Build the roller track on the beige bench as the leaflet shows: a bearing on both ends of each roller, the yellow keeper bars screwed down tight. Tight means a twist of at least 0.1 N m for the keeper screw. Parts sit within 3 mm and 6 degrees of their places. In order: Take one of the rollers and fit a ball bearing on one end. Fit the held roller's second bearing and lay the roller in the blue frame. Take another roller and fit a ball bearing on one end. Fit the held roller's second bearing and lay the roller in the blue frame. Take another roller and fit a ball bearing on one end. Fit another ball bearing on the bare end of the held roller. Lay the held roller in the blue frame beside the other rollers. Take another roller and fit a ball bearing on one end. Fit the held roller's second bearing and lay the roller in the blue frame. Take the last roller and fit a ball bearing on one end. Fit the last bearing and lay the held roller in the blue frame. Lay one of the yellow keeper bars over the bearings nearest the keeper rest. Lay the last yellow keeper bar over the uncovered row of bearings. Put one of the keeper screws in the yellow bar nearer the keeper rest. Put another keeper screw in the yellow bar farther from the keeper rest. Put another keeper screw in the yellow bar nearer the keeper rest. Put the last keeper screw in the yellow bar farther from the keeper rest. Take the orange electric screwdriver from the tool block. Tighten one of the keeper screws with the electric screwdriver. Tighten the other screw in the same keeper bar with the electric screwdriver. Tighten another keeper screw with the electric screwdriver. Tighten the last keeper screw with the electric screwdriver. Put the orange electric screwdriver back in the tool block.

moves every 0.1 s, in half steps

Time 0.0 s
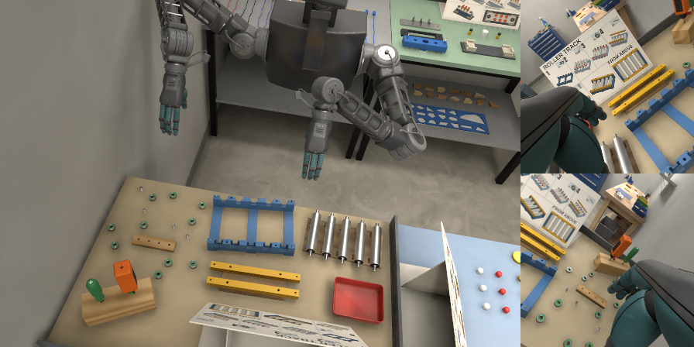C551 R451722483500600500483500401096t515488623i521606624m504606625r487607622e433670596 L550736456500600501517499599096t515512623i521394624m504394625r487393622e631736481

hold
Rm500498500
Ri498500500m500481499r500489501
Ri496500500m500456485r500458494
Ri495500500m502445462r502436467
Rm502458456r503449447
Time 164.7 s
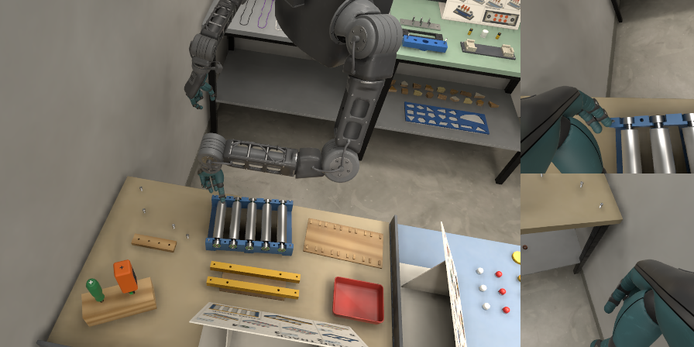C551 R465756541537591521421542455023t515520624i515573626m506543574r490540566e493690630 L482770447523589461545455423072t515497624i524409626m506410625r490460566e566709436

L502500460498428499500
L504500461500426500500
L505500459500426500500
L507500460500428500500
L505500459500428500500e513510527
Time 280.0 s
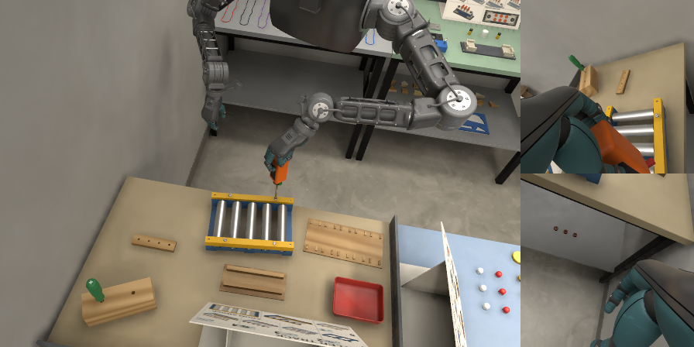C551 R477781543521591536455542421023t515520624i515573626m506543574r490540566e456715633 L528739455500600498586501550035t516480624i524429625m507429626r490457556e640681461

hold
hold
hold
L504512501
hold
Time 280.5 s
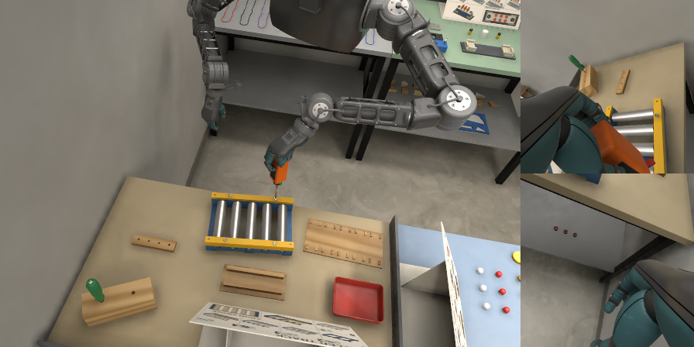C551 R477781543521591536455542421023t515520624i515573626m506543574r490540566e456715633 L528739456500600498587501550035t516480624i524429625m507429626r490457556e640681461

hold
L502512501
hold
L503512502
hold
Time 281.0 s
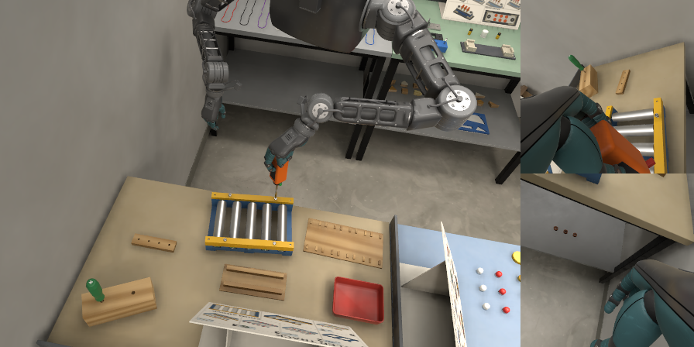C551 R477781543521591536455542421023t515520624i515573626m506543574r490540566e456715633 L528739455500600498587501550035t516480624i524429625m507429626r490457556e640681461

hold
hold
L502512501
hold
L503512502
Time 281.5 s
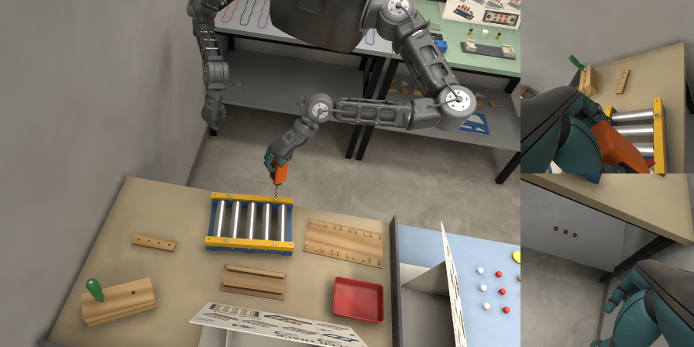C551 R477781543521591536455542421023t515520624i515573626m506543574r490540566e456715633 L528739456500600498587501550035t516480624i524429625m507429626r490457556e640681461

L504512501
hold
hold
L503512502
hold
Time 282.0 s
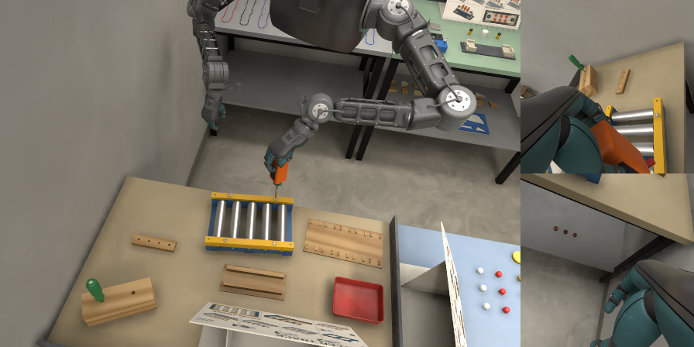C551 R477781543521591536455542421023t515520624i515573626m506543574r490540566e456715633 L528740455500600498587501550035t516480624i524429625m507429626r490457556e640681461

L503514502
hold
hold
hold
hold
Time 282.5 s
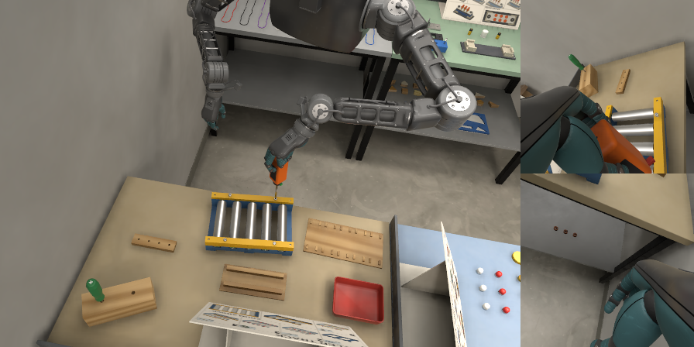C551 R477781543521591536455542421023t515520624i515573626m506543574r490540566e456715633 L528740455500600498586501550035t521480625i524429625m507431625r490457556e640681461

Lt498462486m499517493
hold
Lt492461487m499514495
Lt488462487m499512495
Lt483461487m500510496
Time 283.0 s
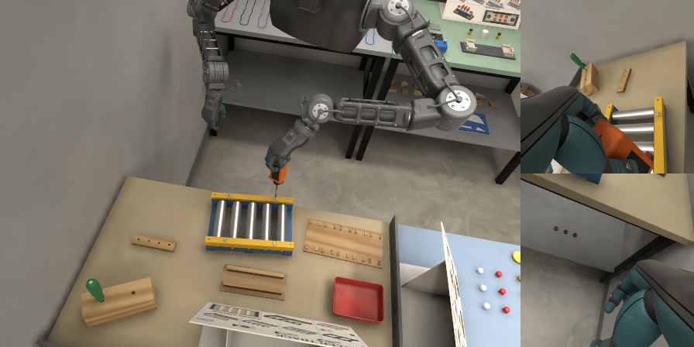C551 R477781543521591536455542421023t515520624i515573626m506543574r490540566e456715633 L529740455500600498586501552032t532481624i521429625m506437624r490457556e640681461

Lt480461486m500508497
L500512503t478461486
Lt477462487i501519495m500507497
L502508501500496500500t476469490i502515496m501504498r500499500
L503506500500482500500t477475493i502513497m501501499
L503504500500468500500t479479495i502511498m501500500
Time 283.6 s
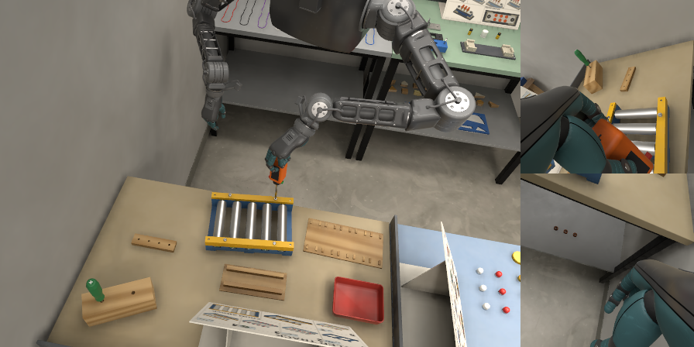C551 R477781543521591536455542421023t515520624i515573626m506543574r490540566e456715633 L529740456500600499581501558034t529481624i522428625m506435624r490457556e639682461

L502504497501458498500t481481496i502510498
L502504497501454498500t483483496i501509498
L502504497498456499500t486484497i500508499
L504502498498464499500t490485497
L503502500500470500500t493486497
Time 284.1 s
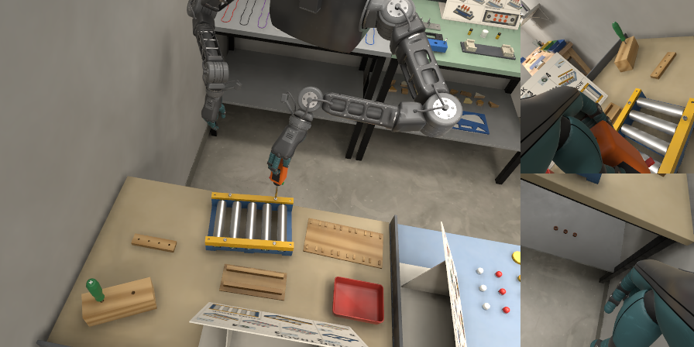C551 R477780543521591537455542421023t515520624i515573626m506543574r490540566e456715633 L529740455501600499554501584037t515481625i524429626m507430626r490456556e632688460

L504500498500478500500e482504497
L503498500500484500500t497487498i500506499
L503494500500490497500
L500490500501492498500t500487498i499505499
Lt501487498
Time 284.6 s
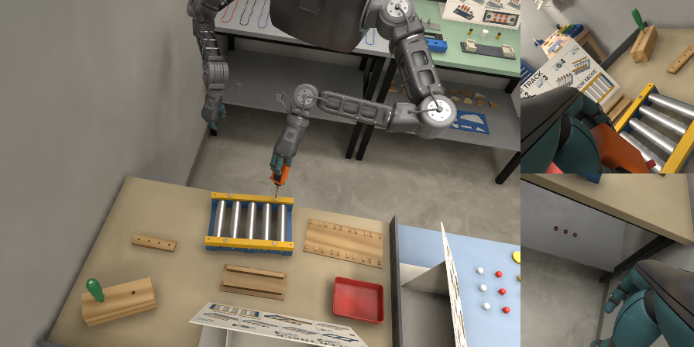C551 R477781543521591536455542421023t515520624i515573626m506543574r490540566e456715633 L530739455502600499541500591037t511482625i525430626m507429626r490456556e629689460

L498490499t502487498
hold
hold
hold
L487480501500506500500t504483497i499507498m499509497r500501501
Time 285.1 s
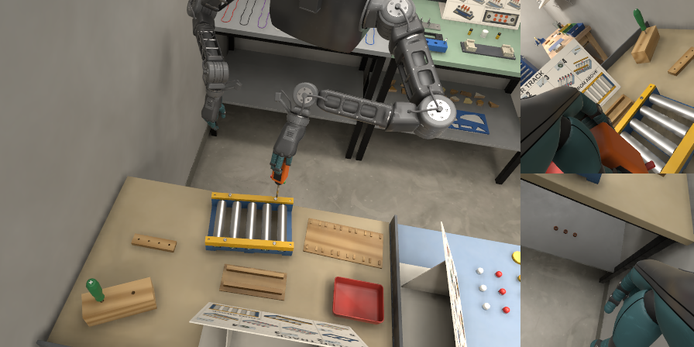C551 R477780543521591536455542421023t515520624i515573626m506543574r490540566e456715633 L529738455501600499541500591037t512482625i524430626m507429626r490456556e629688460

L469464502498516499500t506472493i499512497m499514495
L436464503497530500500t507461486i498518494m499519492
L409480506499542502500t506460486m499519492
L395490508499550502500i497519494m499520492e435494487
L394492507499552502500r500500499e432488488
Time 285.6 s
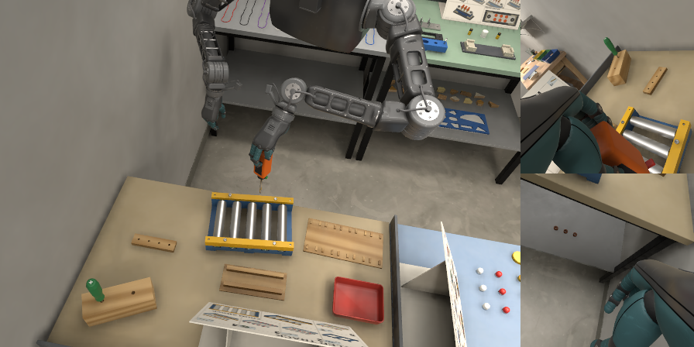C551 R477781543521591537455542421023t515520624i515573626m506543574r490540566e456715633 L513733456501600498564501577035t515480625i525430625m507430626r490457557e618687457

L396494507499552502500e434490492
L404496507499546502500e434494496
L425504505499534502500e447500501
L450514504499520502500e463504503
L477512501e483504503
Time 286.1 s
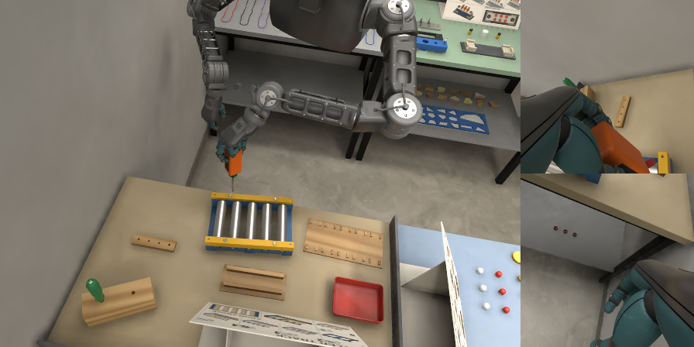C551 R477780543521591536455542421023t515520624i515573626m506543574r490540566e456715633 L492734458500600497586502551035t515481625i524430625m508430626r490457556e603686456

Le494502501
hold
L500498500
Lt506461486m498520492
L499502502
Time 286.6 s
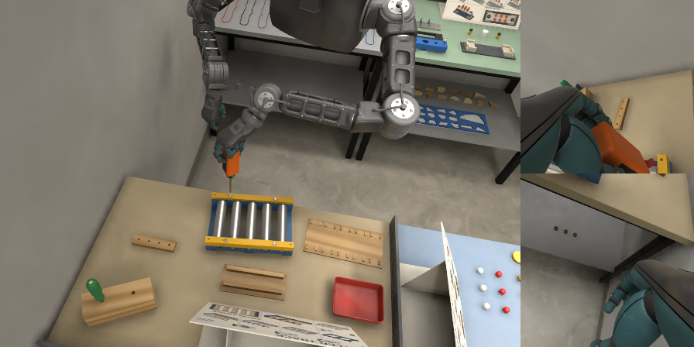C551 R477781543521591536455542421023t515520624i515573626m506543574r490540566e456715633 L491734458499600497587502550035t515481625i524430625m508430626r490457556e603686456

L498510503
L496518505
L496516502
L498514499
L500512497
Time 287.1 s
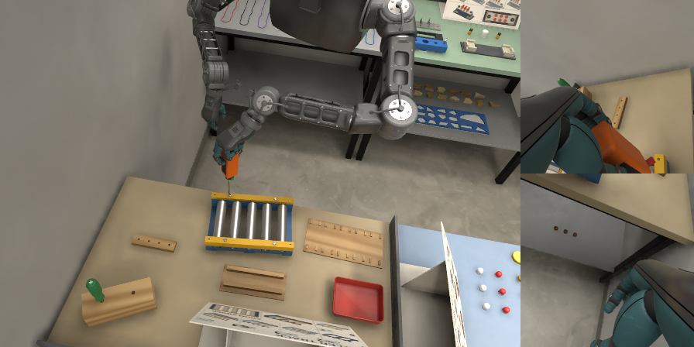C551 R477781543521591536455542421023t515520624i515573626m506543574r490540566e456715633 L490738458499600497587503550035t517481625i524430625m507430626r490457556e602688457

L501514498
L502516501
hold
hold
L504514501t502461486
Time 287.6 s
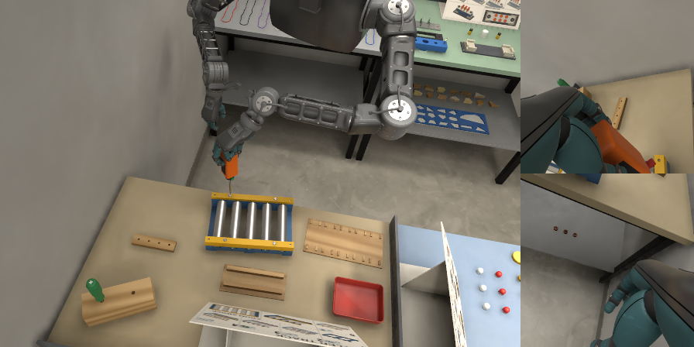C551 R477781543521591536455542421023t515520624i515573626m506543574r490540566e456715633 L489738458499600497587502550035t518480625i524430625m507430626r490457556e602688457

hold
L504512501
hold
L504514501
hold
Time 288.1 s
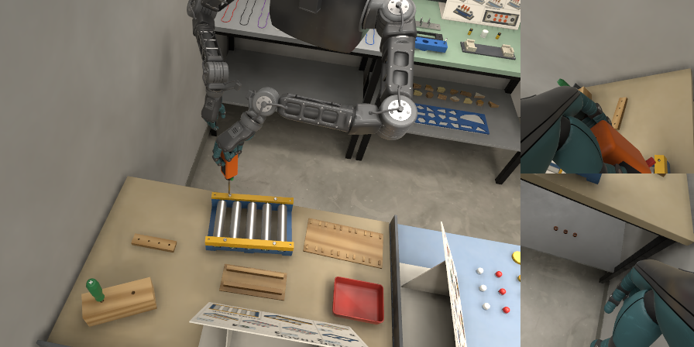C551 R477781543521591536455542421023t515520624i515573626m506543574r490540566e456715633 L490738458499600497587503550035t518481625i524430625m507430626r490457556e602688457

hold
hold
hold
L504514501
Lt501461486
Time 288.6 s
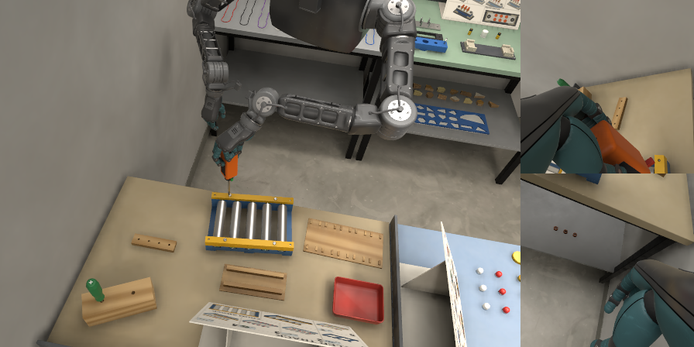C551 R477781543521591536455542421023t515520624i515573626m506543574r490540566e456715633 L489738458499600497587503550035t517481625i524430625m507430625r490457556e602689457

hold
hold
hold
hold
L503514502
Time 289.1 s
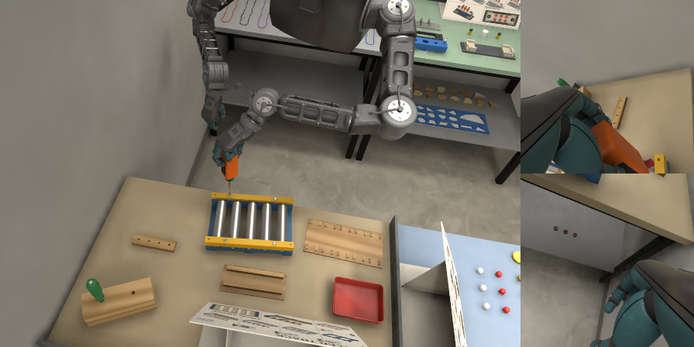C551 R477781543521591536455542421023t515520624i515573626m506543574r490540566e456715633 L490739458499600497587503550035t516481625i524430625m507430626r490457556e602689457

L504514501
L504514501
hold
hold
hold
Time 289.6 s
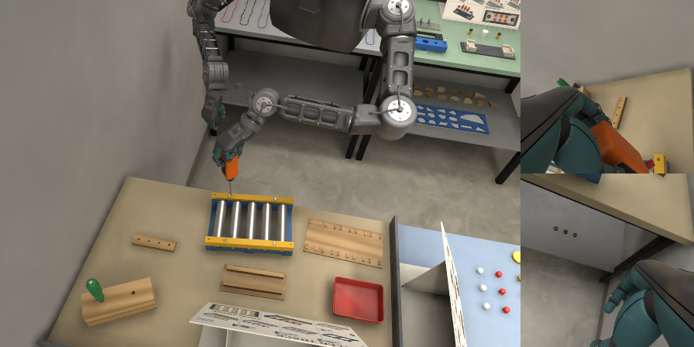C551 R477781543521591536455542421023t515520624i515573626m506543574r490540566e456715633 L490739458499600497587503550035t516481625i524430625m507430626r490457556e602689457

hold
L504514501
hold
L504514501
hold
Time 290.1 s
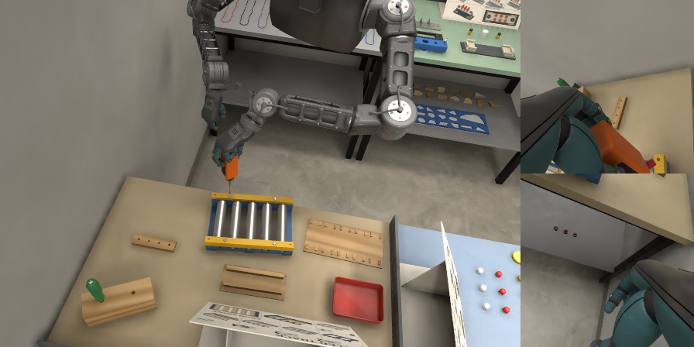C551 R477781543521591536455542421023t515520624i515573626m506543574r490540566e456715633 L490739458499600497587503550035t516481625i524430625m507430626r490457556e602689457

hold
hold
L504514501
hold
hold
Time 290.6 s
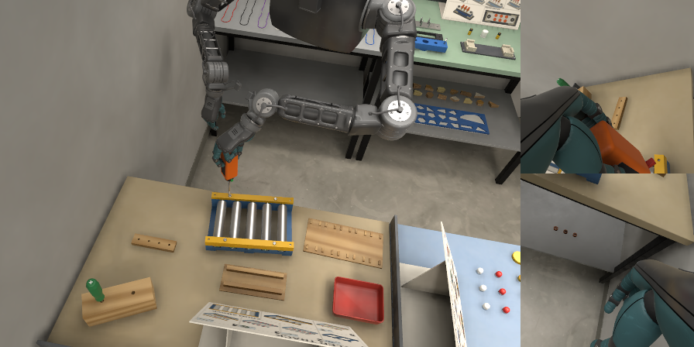C551 R477780543521591536455542421023t515520624i515573626m506543574r490540566e456715633 L489739458498600497587503550035t516481625i524430625m507430626r490457556e602689457

L503514502
L503516502
hold
hold
hold
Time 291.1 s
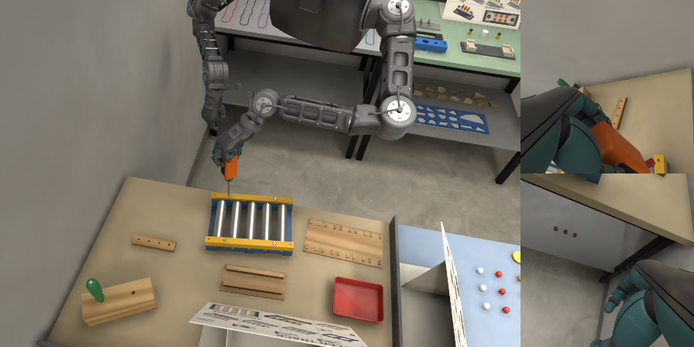C551 R477780542521591536455542421023t515520624i515573626m506543574r490540566e456715633 L489739458498600497587503550035t516481625i524430625m507430626r490457556e602689458

L506514502
hold
hold
hold
hold
